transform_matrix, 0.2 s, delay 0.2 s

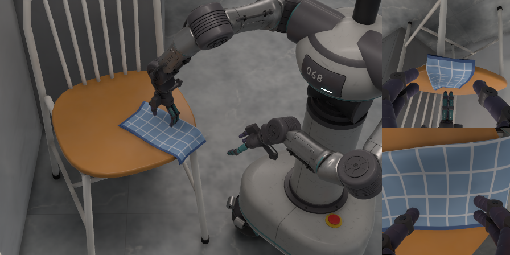R 278 -346 509, 0 0 -100, -14 99 0, 49, tips 0 -30 96, 8 30 97, -8 30 97. L 230 -130 529, 11 -66 -74, 99 14 1, 49, tips 0 30 96, 8 -30 97, -8 -30 97. Camera 1103 512 1730, -51 -46 -73, -69 72 2
right matrix: -0.990 -0.142 0.001 0.278 -0.142 0.990 -0.003 -0.346 0.000 -0.003 -1.000 0.509; gripper: 0.049; thumb: 0.000 -0.030 0.096; index: 0.008 0.030 0.097; middle: -0.008 0.030 0.097
left matrix: -0.097 0.990 0.106 0.230 0.736 0.143 -0.662 -0.130 -0.670 0.013 -0.742 0.529; gripper: 0.049; thumb: 0.000 0.030 0.096; index: 0.008 -0.030 0.097; middle: -0.008 -0.030 0.097

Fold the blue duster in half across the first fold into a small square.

right matrix: -0.990 -0.143 0.002 0.276 -0.143 0.990 -0.002 -0.345 -0.001 -0.003 -1.000 0.501; thumb: 0.000 -0.031 0.096; index: 0.008 0.030 0.096
left matrix: -0.097 0.990 0.107 0.230 0.735 0.144 -0.662 -0.130 -0.671 0.014 -0.742 0.529; thumb: 0.000 0.031 0.096
